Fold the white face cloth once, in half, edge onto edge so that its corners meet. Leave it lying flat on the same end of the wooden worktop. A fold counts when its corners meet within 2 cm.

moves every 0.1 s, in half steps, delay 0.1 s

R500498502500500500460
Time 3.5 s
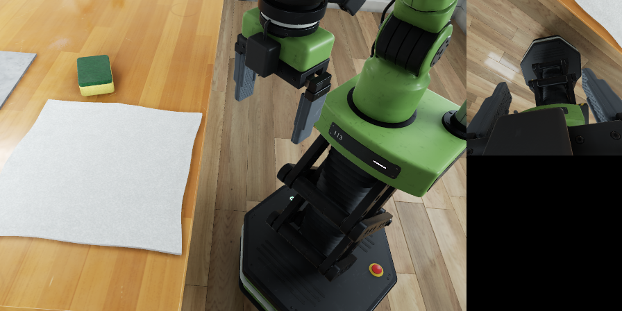C549 R516583343500600500433500575094e565514385

R488508492500500500460
R468522474500500500460
R448534458
R438542449498500502500
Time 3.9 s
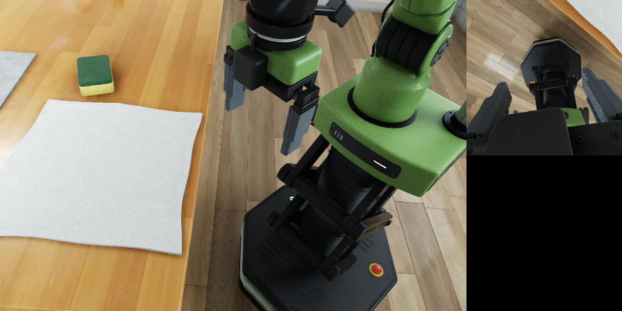C549 R511586339500600501433500575089e561516382

R435546445496500502460
R435546445498500502473
R435546445498500502500
R435546445
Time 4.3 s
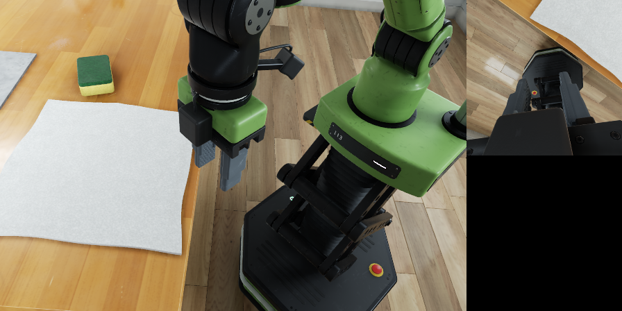C549 R497596327500600500433500574040e547528371

R440540449
R450532460498500502500
R468520476
R488508492
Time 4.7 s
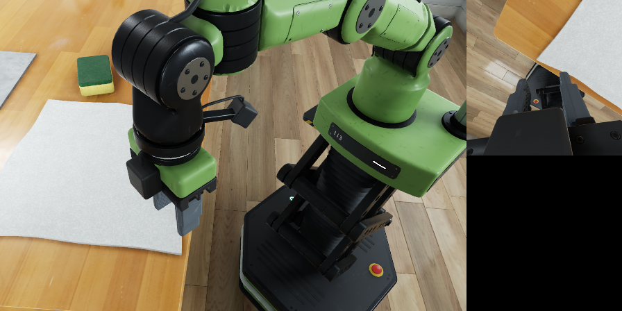C549 R485605317500600499433500575040e535549362

R500498500498500502500
hold
hold
hold
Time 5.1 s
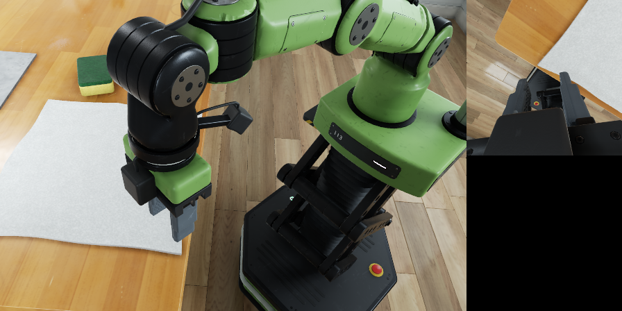C549 R485605316499600499433500575040e533553361

hold
hold
R502496506
hold
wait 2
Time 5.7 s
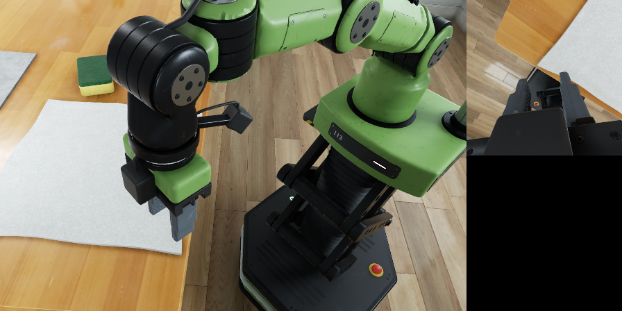C549 R485605316499600499433500575040e533552361

R502536502502500498500
R502572502
R502578502
R502562502500500500500
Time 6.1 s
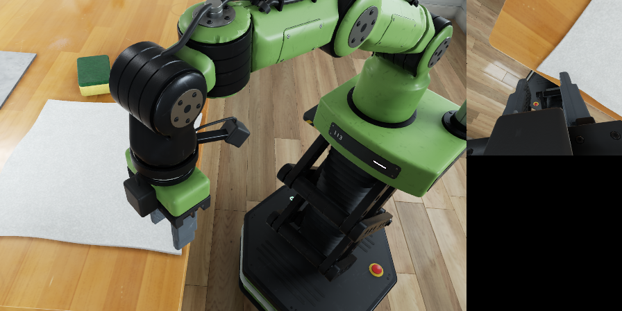C549 R485615316500600500433500575040e533554360

R502544502
R500530502500500500488
R500516506
R496504508500500500476
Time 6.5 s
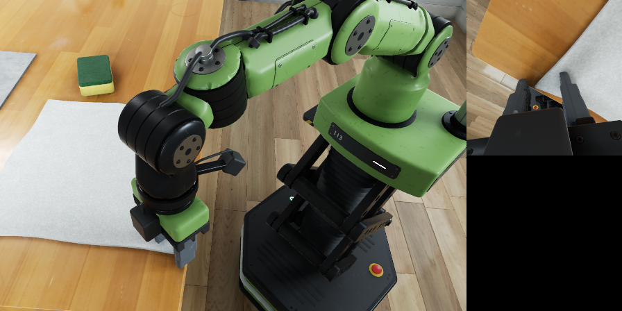C549 R485624316500600500433500575040e533555359

R494506512
R494504510498500500490
R494504510498500498492
R494504512500500498493
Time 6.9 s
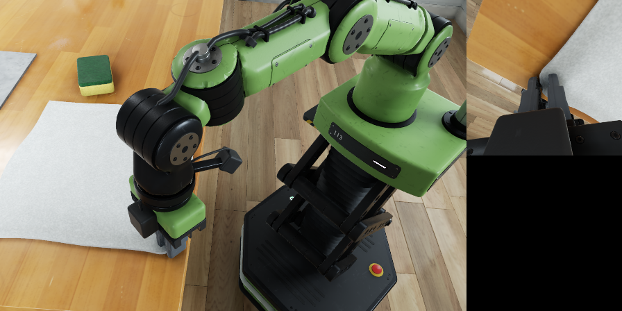C549 R483624318499600500433500575007e532555361

R494504512
R494506512
hold
hold
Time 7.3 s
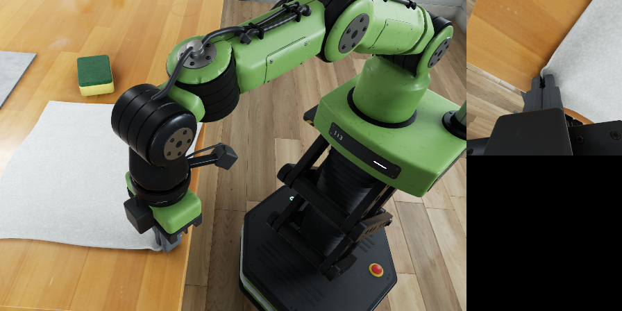C549 R482624319500600500433500574005e531555361

hold
R494486512500514500500
R484470524500528500500
R464466548498534502500
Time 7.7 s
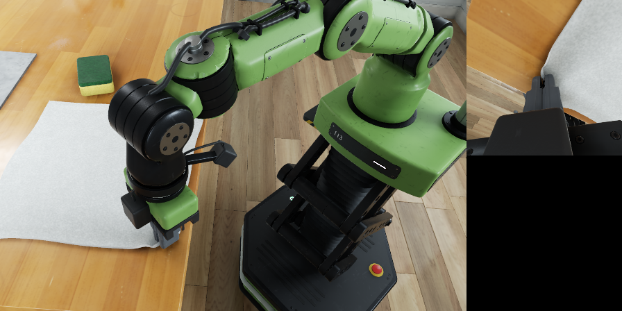C549 R480622321500600500441500581004e531554363

R445472567498534502500
R433482577496534504500
R429494579496532508500
R433496581496532508500
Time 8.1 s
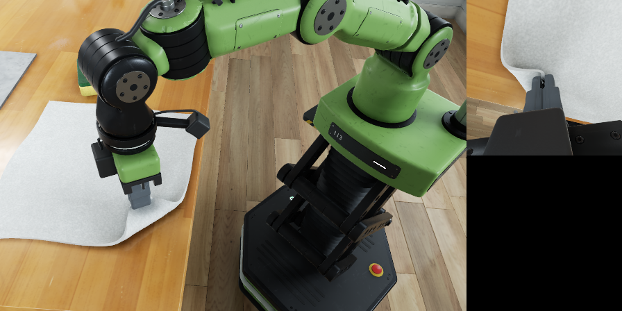C549 R467618337496600498463501593004e525554371

R439496583496534508500
R449498590496534504500
R465498596500534498500
R487498600504534490500
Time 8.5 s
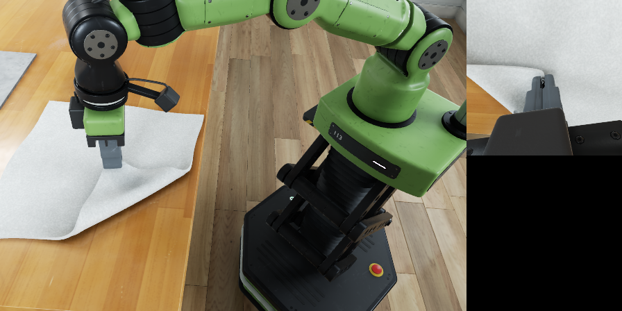C549 R455618356494600497488502599004e520555381

R507498600504534486500
R531496596502532490500
R551490588502532498500
R565478579502534500500
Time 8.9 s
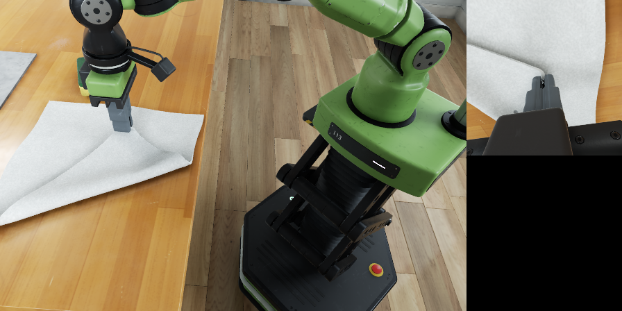C549 R460618377500600500513500599004e523544392

R575466567500534500500
R584458549500534498500
R588454531500532498500
R580464517500532498500
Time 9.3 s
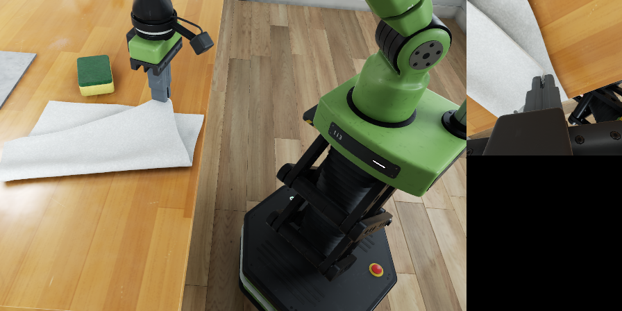C549 R475611387500600500535501594004e533530399

R564476507500532498500
R536488502500520498500
R514496500
hold
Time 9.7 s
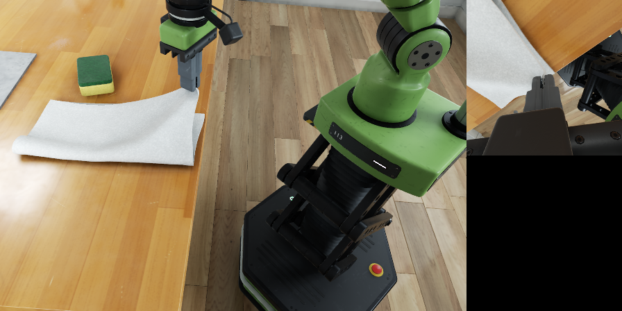C549 R486607389500600500551501586003e543521403

hold
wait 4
R502496500
hold
hold
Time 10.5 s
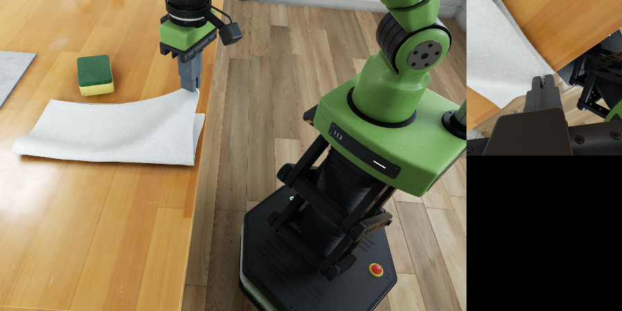C549 R486607388500600500551500586003e543521403

hold
R504522494
R506546486
R506552480
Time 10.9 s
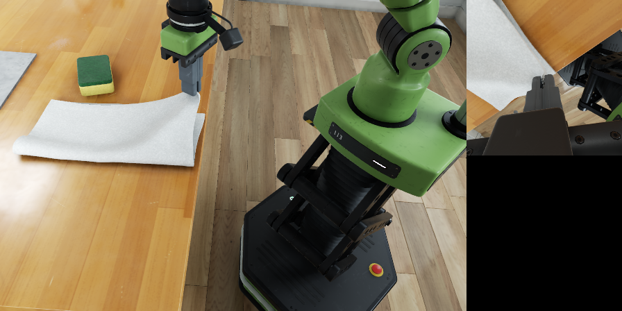C549 R487612387500600500551500586003e542522402

R504546482
R504532490
R504518498500500502525
R504508502
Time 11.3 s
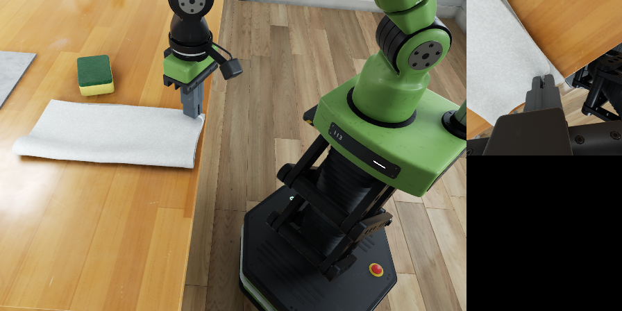C549 R487620384500600500551500586003e539525401

R504504502500500500500
R500502500
hold
hold
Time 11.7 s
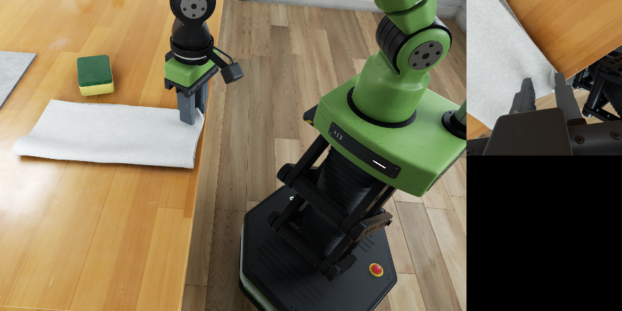C549 R487621384500600500551500586028e538525400

hold
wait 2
R502476502500500500506
R502452502500500500540
R506426500500500500540
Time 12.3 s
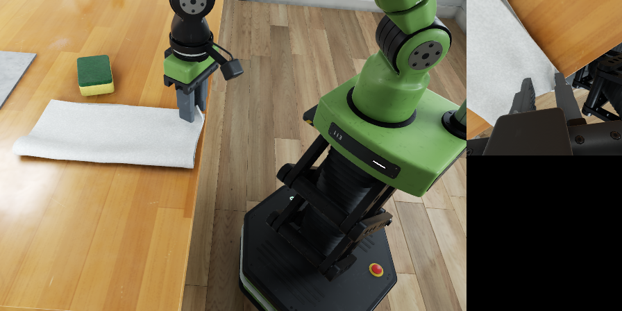C549 R487616384500600500551500586037e540523401

R510408496500500500540
R516400492500500500540
R524404488500500500528
R526422484
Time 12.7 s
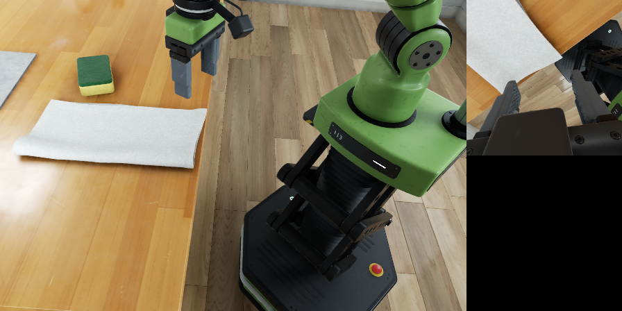C549 R490596382499600500551500586080e550517401

R526442486
R516470492
R506490498
hold
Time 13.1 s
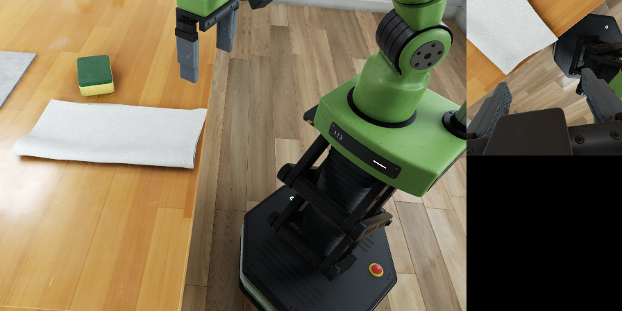C549 R494588380500600500551500586094e554515400

hold
hold
hold
hold
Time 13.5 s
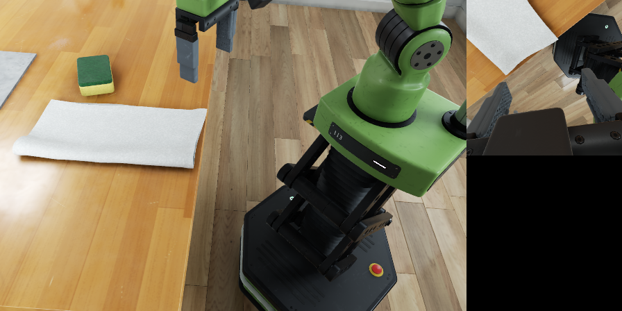C549 R494588380500600500551500586094e554515400

hold
hold
hold
hold
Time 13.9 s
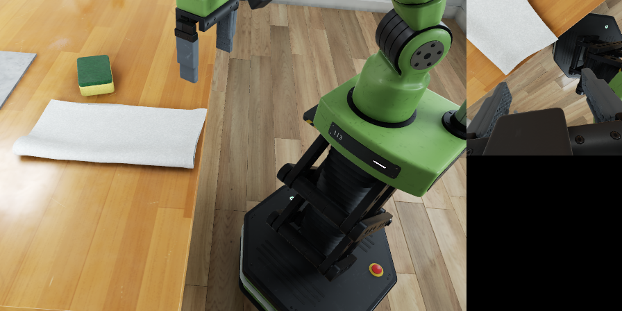C549 R494588380500600500551500586094e554515400

done
